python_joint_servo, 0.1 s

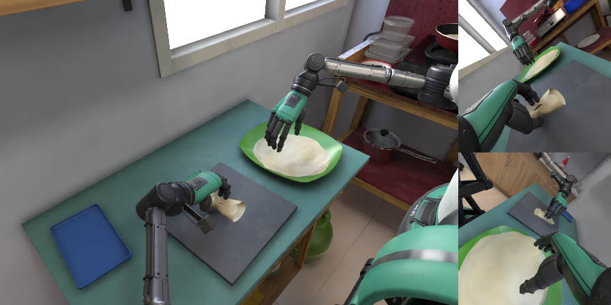R joints 68 60 -60 94 108 -76 -63, 488 -222 77, 0 0 -100, 1 100 0, 88, tips 14 -4 125, 21 99 126, 4 99 126, -13 99 122, -27 97 106. L joints 53 45 -53 93 107 -56 -60, 501 68 34, 4 -34 -94, -10 93 -35, 30, tips 15 -26 124, 24 -70 126, 6 -70 126, -10 -40 66, -22 -39 59. Torso joints 229. Base. Camera 150 411 611, 51 -57 -65, -74 -67 0
right.servo_j([1.188, 1.054, -1.048, 1.643, 1.893, -1.327, -1.102])
right.gripper.move(0.088)
right.move_thumb(0.014, -0.004, 0.125)
right.move_index(0.021, 0.099, 0.126)
right.move_middle(0.004, 0.099, 0.126)
right.move_ring(-0.013, 0.099, 0.122)
right.move_little(-0.027, 0.097, 0.106)
left.servo_j([0.920, 0.791, -0.925, 1.631, 1.865, -0.983, -1.054])
left.gripper.move(0.030)
left.move_thumb(0.015, -0.026, 0.124)
left.move_index(0.024, -0.070, 0.126)
left.move_middle(0.006, -0.070, 0.126)
left.move_ring(-0.010, -0.040, 0.066)
left.move_little(-0.022, -0.039, 0.059)
torso.move(0.229)
base.move(0.000, 0.000, 0.000)

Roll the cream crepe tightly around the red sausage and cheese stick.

right.move_thumb(0.015, -0.004, 0.125)
right.move_little(-0.028, 0.099, 0.105)
left.servo_j([0.917, 0.796, -0.926, 1.640, 1.860, -0.973, -1.035])
left.gripper.move(0.032)
left.move_thumb(0.015, -0.022, 0.125)
left.move_index(0.024, -0.070, 0.125)
left.move_middle(0.007, -0.069, 0.126)
left.move_little(-0.021, -0.039, 0.060)
